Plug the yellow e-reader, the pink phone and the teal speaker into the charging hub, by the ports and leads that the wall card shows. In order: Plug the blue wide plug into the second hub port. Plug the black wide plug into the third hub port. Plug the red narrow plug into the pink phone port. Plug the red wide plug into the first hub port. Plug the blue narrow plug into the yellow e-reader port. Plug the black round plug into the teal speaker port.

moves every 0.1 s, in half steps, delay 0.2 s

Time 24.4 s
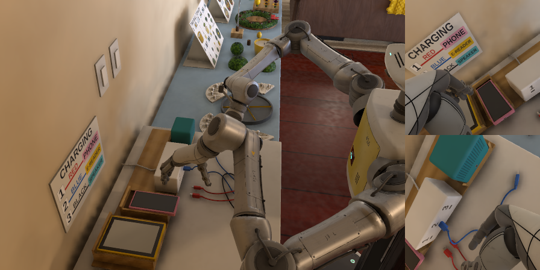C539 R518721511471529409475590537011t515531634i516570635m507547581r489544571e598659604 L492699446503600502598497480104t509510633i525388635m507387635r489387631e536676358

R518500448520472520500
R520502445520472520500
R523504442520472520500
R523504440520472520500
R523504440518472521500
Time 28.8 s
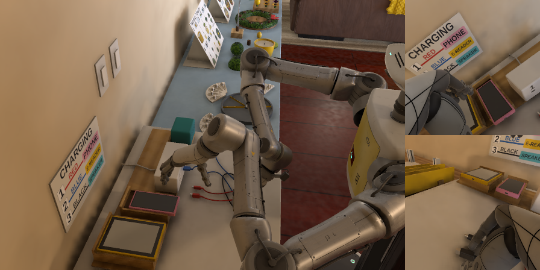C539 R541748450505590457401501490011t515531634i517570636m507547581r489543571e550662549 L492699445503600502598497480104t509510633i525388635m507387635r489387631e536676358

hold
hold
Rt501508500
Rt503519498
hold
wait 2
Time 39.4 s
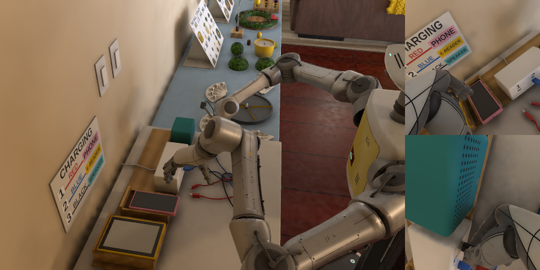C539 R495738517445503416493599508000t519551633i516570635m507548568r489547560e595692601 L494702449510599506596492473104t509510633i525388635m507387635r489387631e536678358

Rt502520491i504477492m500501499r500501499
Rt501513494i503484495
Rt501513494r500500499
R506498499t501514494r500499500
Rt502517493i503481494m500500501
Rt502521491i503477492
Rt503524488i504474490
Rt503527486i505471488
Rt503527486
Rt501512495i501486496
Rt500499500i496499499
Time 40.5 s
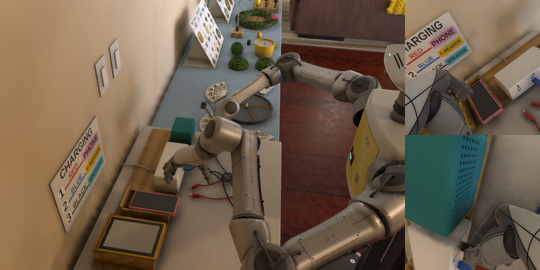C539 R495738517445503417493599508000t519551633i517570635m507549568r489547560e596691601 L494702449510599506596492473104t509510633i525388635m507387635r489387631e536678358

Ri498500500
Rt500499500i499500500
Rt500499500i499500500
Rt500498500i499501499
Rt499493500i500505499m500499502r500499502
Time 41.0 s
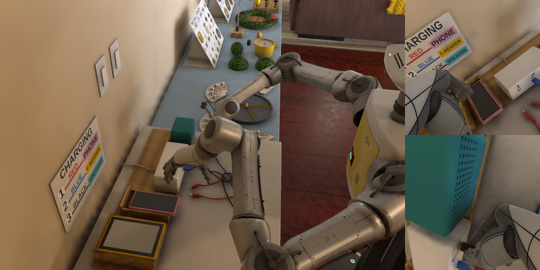C539 R495738517445503416493599508000t518549634i517573636m507549568r489547560e596691601 L494701449510599506596492473104t509510633i525388635m507387635r489387631e536678358

Rt498485500i500509499m500499506r500498505
Rt497482500i500508500m500499506r500499507
Rt498486501i500503501m500500507r500499506
Ri500499501m500500506r500499506
Rt499497500i500497500m500499505
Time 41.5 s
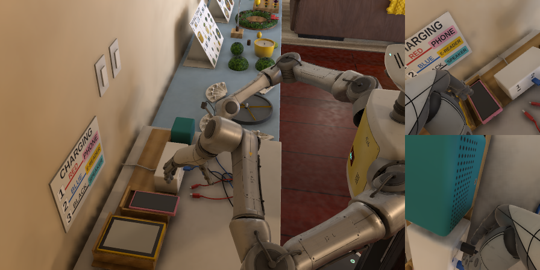C539 R495738517445503417493599508012t516536634i516581635m507548573r489545564e596691601 L494702449510599506596492473104t509510633i525388635m507387635r489387631e536678358

Ri500497500r500499503
Rt500499500i500497500
Ri500497500m500500501r500500501
Ri500497500
Ri500497500
Ri500497500
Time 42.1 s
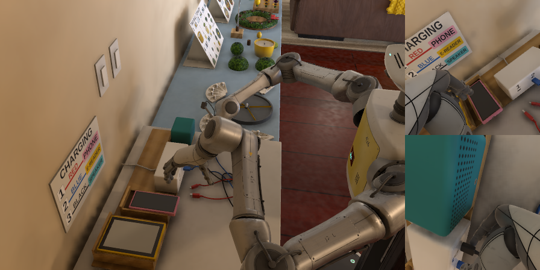C539 R495738517445503417493599508018t515528634i516577636m507547580r489543571e596691601 L494702449510599506596492473104t509510633i525388635m507387635r489387631e536678358

hold
Ri500498500
R507498505
R515496515
R525492526
R535488534
R547484542
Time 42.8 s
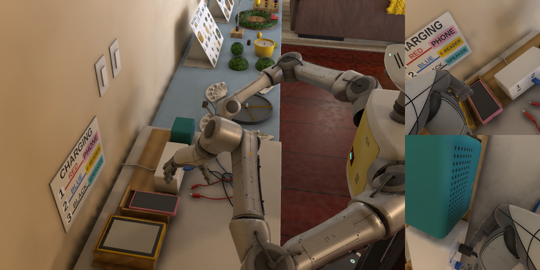C539 R497738519445503417493599508017t515528634i517574636m507547580r489544571e597691602 L494702449510599506596492473104t509510633i525388635m507387635r489387631e536678358

R554480548
R559470550
R559462543e562464527
R552458535e555462522
R542456526
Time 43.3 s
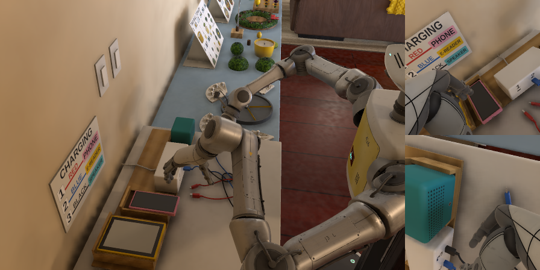C539 R510733531445504417493599509017t515528634i517574636m507547580r489544571e611687609 L494701449510599506596492473104t509510633i525388635m507387635r489387631e536678358

R527466515
hold
hold
hold
hold
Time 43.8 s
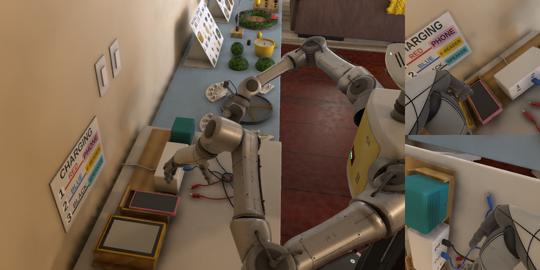C539 R517726536445503417493599509017t515528634i517574636m507547580r489544571e622679613 L494701449510599506596492473104t509510633i525388635m507387635r489387631e536678358

hold
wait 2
R500498498
hold
R502496498
hold
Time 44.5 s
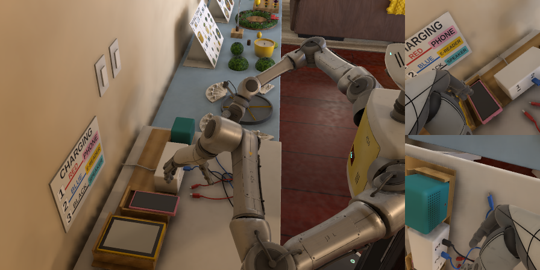C539 R517726535445503417493599508017t515528634i517574636m507547580r489544571e622679613 L494701449510599506596492473104t509510633i525388635m507387635r489387631e536678358

R502496498504500499500t501503500i500497500
R501490496510498500500t500506499i500494499
R500484492517498503500t500501500i499499500
R500478488521498504500t500501500i500499500
R499478484527498503500t501511497i502489497m500500498r500500498
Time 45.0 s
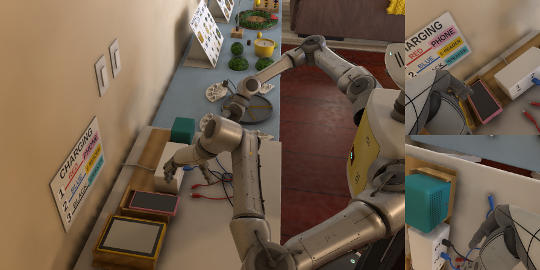C539 R517725535446507416493599513011t515531634i517570635m507547580r489544571e621677613 L494701449510599506596492473104t509510633i525388635m507387635r489387631e536678358

R498476478533498502500t500501500i500499500m499500500r500500501
R496478468535496503500r500500501
R496480458538496505500r500500501
R495486452540496504500
R494490446542496504500
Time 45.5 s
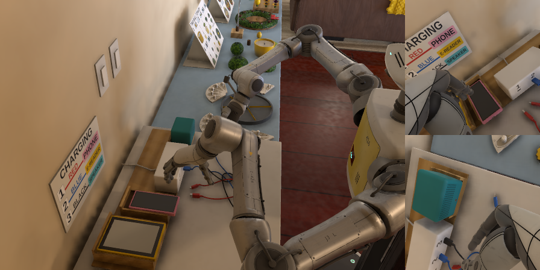C539 R516721530447526419489592537009t516533634i517568635m506547580r489544572e613665611 L494702449510599506596492473104t509510633i525388635m507387635r489387631e536678358

R491494443542498504500
R490496437542498504500
R489496433540498504500e398482436
R491500431540496504500e396482427
R492504428540496504500e396486418
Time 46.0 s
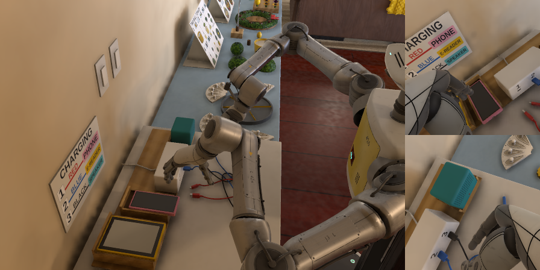C539 R513721516447550431483573566010t515532634i517569635m506547580r489544571e595659602 L494702449510599506596492473104t509510633i525388635m507387635r489387631e536678358

R492508428542498504500e396488408
R494512430541498502500
R494514436539498503500
R494518440540496504500
R496520446540496504500
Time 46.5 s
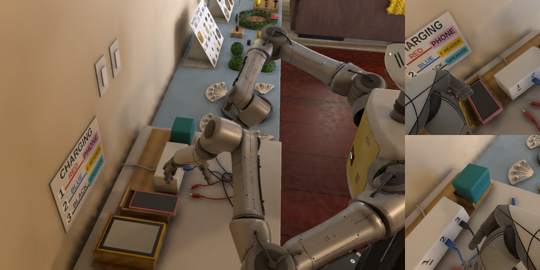C539 R510723500447568450479546586010t515532634i517569635m506547580r489544571e570655582 L494702449510599506596492473104t509510633i525388635m507387635r489387631e536678358

R497522452537498503500
R499524462533498504500
R498524470531498504500
R500522480527498503500
R501522485523498502500
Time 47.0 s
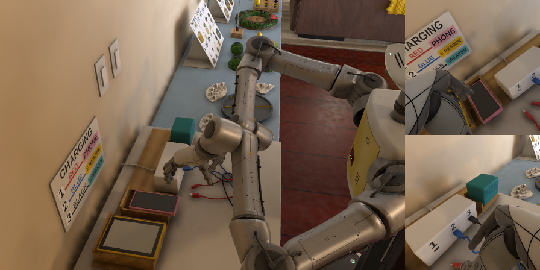C539 R508729489445579472475516595010t515532634i517569635m506547580r489544571e554654557 L494702449510599506596492473104t509510633i525388635m507387635r489387631e536678358

R502526491515498503500
R503524493509500502500
R504516497
R502504500502500500500
hold
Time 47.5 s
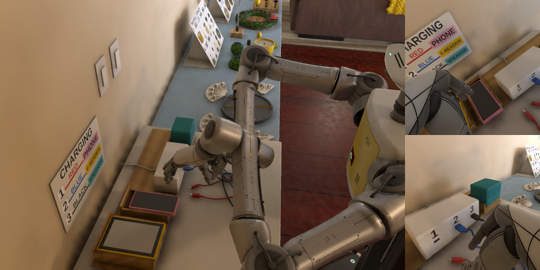C539 R508736486444581484474501596010t515532634i517569635m506547580r489544571e549657544 L494702449510599506596492473104t509510633i525388635m507387635r489387631e536678358

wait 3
R503498504
hold
R503498504
hold
hold
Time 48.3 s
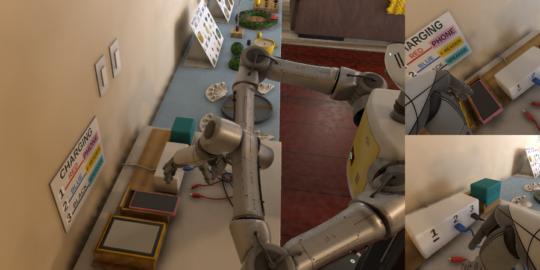C539 R508736486444581484473501596010t515532634i517569635m506547580r489544571e549658544 L494702449510599506596492473104t509510633i525388635m507387635r489387631e536678358

R492508502
R482518501
R478528500
R478530500
R482532500
R484530501
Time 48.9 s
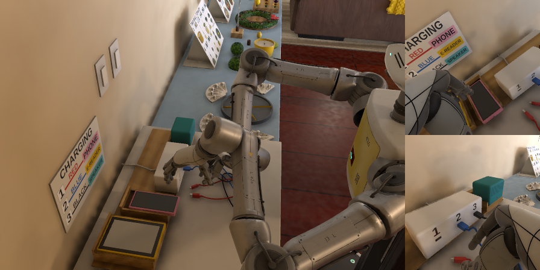C539 R505739486444581484473501596010t515532634i517569635m506547580r489544571e548660543 L494702449510599506596492473104t509510633i525388635m507387635r489387631e536678358

R490528500
R492522502
R496518503
R499516504
hold
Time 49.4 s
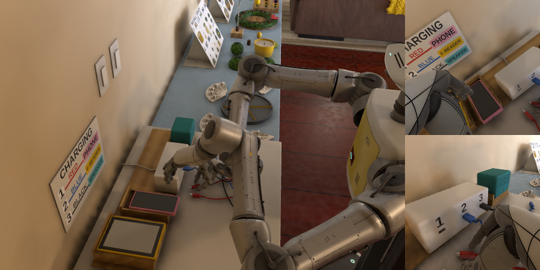C539 R500747486444581484473501596010t515532634i517569635m506547580r489544571e547665541 L494702449510599506596492473104t509510633i525388635m507387635r489387631e536678358

hold
hold
Rt501507500
Rt504520497
hold
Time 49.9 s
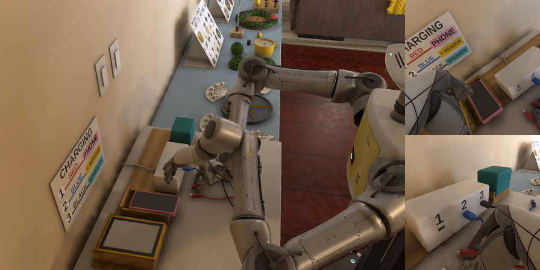C539 R500749486444581484473501596010t516532634i517569635m506547580r489544571e547667541 L494702449510599506596492473104t509510633i525388635m507387635r489387631e536678358

hold
Rt501507498
Rt501508498
Rt502510497
Rt502510497
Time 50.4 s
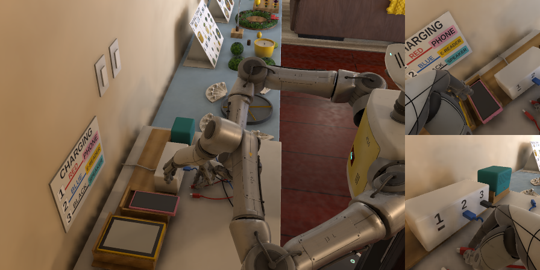C539 R500749486444581484473501596000t518549632i517570635m506547580r489544571e547667541 L494702449510599506596492473104t509510633i525388635m507387635r489387631e536678358

Rt502510497i500498500
Rt502510497
Rt502509497
Rt501508497i500496499
Rt499497501i500492498
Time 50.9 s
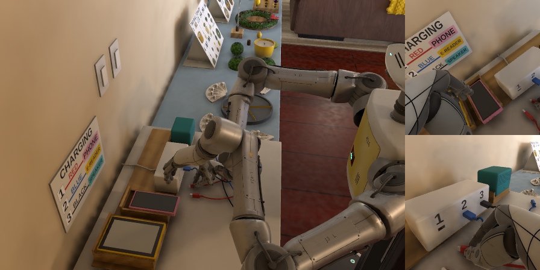C539 R500749486444581484473501596000t519553632i516572636m506547580r489544571e547667541 L494702449510599506596492473104t509510633i525388635m507387635r489387631e536678358

Rt500508497i502482495m500500497r500500498
R502502502t501518491i504473490r500500497
Rt502524488i505471489m500500496r500500497
Rt503524488i505472489m500500497r500500497
Rt502524488m500500497r500500497
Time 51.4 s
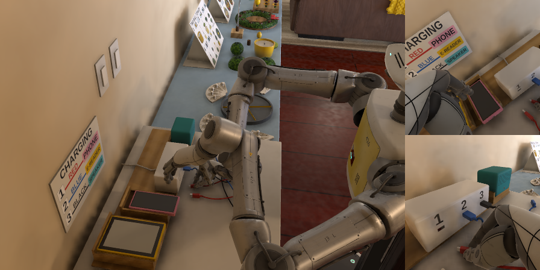C539 R500749487444581484473500596000t519551633i516569635m506547578r489544569e547667541 L494702449510599506596492473104t509510633i525388635m507387635r489387631e536678358

R502498500t503524488m500500497r500500497 L502498498
R502482500498500500500t503524488m500500497r500500497 L500492482
R502464500496500501500t503524488m500500497r500501497 L501488461
R502456502488502500500t501517493i503479493m500500497r500501497 L501488441
R502460502477506498500t501509496i502487496m500500497r500501497 L498494425
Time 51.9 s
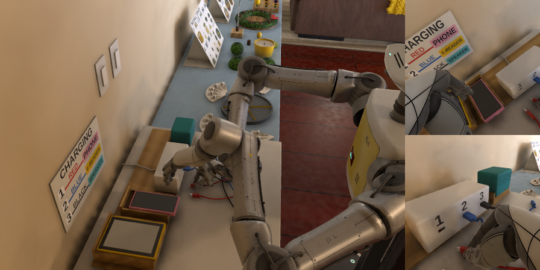C539 R500747486444581484473501596000t519551633i517568635m507548573r489544564e547666541 L494701446510599506596492473104t509510633i525388635m507387635r489387631e537678356

R502464498469508498500t501511496i503486496m500500497 L495498411
R503466495467508498500t501514494i503483494m500501497r500501498 L493500403
R502468491465508499500t501512495i502486495 L495498403
R504470487463510497500t501510496i502487496r500502499 L496498407
R502474481461510497500t501510496i502487496 L496500419
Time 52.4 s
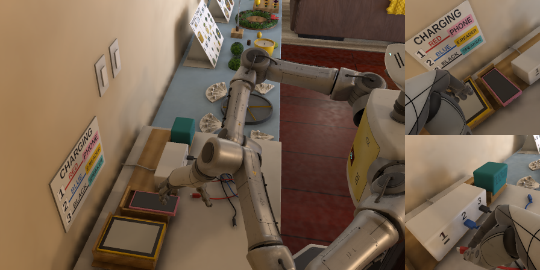C539 R500738485443576469479523595000t518550634i517568635m507548568r489545561e550662550 L492700425510599506596492473104t509510633i525388635m507387635r489387631e548675341

R501476475463510497500t501511496 L495504432
R502480471463508499500t501514494i502485495 L495504444498500500500
R504482467463508499500t502517493i503482494 L497506454
R505484462461510499500t502519492i503479493 L501502473
R504486458461510497500t502517493i503481494 L502500491
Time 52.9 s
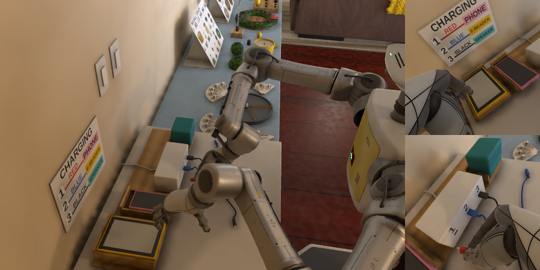C539 R500731478441564451488553584000t518549634i517568635m507549567r489547560e553665558 L491701406510599506596492473104t509510633i525388635m507387635r489387631e561672328

R502488459461508497500t501514494i502484495
R503490461463508499500t501516493i502482494
R503492461463510499500t502519491i503479492
R503494461461510499500t502522490i504477491
R499498465461508499500t502519492i504479493
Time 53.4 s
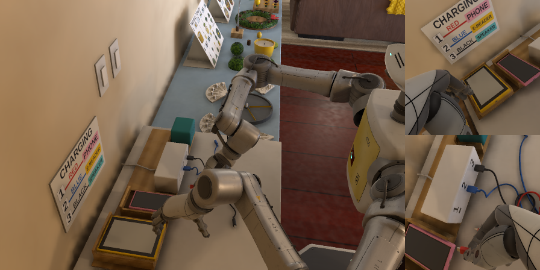C539 R500727467437547438495577563000t518550634i516568635m507548567r489547560e554673560 L490702404510599506596492473104t509510633i525388635m507387635r489387631e563672326

R499504472463508499500t502521490i504477491
R500510478463508499500t502524488i504474489
R500514480463508499500t502525488i504473489
R499516484467508498500t502525488e514546509
R498518488471508498500t502525488e514542508 Le496494503
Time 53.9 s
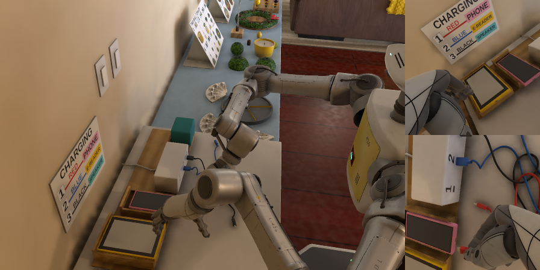C539 R499727458432526432501594535000t519550633i516568635m507548567r489547560e556684562 L490702404510599506596492473104t509510633i525388635m507387635r489387631e563672326

R495524493477506498500t502525488e515544505
R493532495484504501500t503525488
R492536500t503525488
R492536502498500500500t503525488 L502498502
R494522503t501518492i501480492
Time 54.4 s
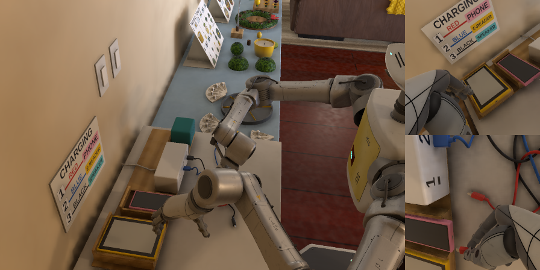C539 R497733455428513431503599515000t519550633i519568635m507548567r489547560e560696563 L490702404510599506596492473104t509510633i525388635m507387635r489387631e563670326

R500508502t501510496i500487496
Rt501510496
R502498502t501510496
Rt501511496i502487496
Rt501511496
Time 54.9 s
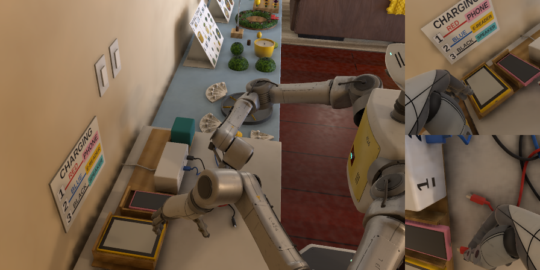C539 R496738456428513431503599515000t518549634i517568635m507548567r489547560e561699563 L490702404510599506596492473104t509510633i525388635m507387635r489387631e563670326

Rt501511496
Rt501511496 L503498504
Rt501511495
Rt501511495
Rt501511496
Rt501511496
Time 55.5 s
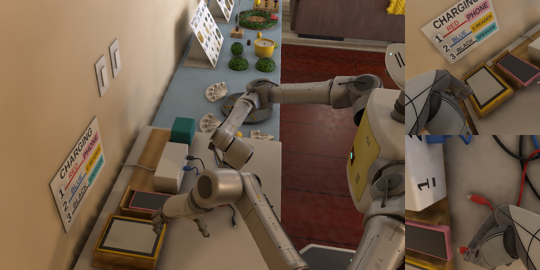C539 R495738456428513431503599515000t518549634i517568635m507548567r489547560e561699563 L490702404510599506596492473104t509510633i525388635m507387635r489387631e563670326

Rt501511496
Rt501511496
Rt501511496
Rt501511496
Rt501511496
Rt501511496
Rt501511496
Rt501511496
Rt501511495
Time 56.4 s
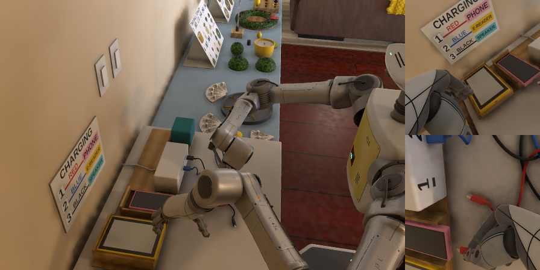C539 R495738456428513431503599515000t518549634i517568635m507548567r489547560e561699563 L490702404510599506596492473104t509510633i525388635m507387635r489387631e563670326

Rt501511495
Rt501511496
Rt501511496
Rt501511496
Rt501511496
Rt501511496
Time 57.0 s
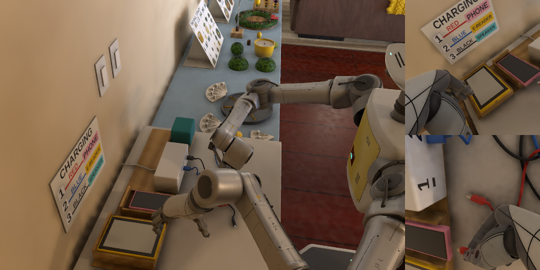C539 R495738456428513431503599515000t518549634i517568635m507548567r489547560e561699563 L490702404510599506596492473104t509510633i525388635m507387635r489387631e563670326

R500498502498500500500t501511496
R494500503496502499500t501511496
R491502506496504499500t501511496
R489504506496504499500t501511496
R491504506496504499500t501511496
R493500503t501511496
R494498501t501511496
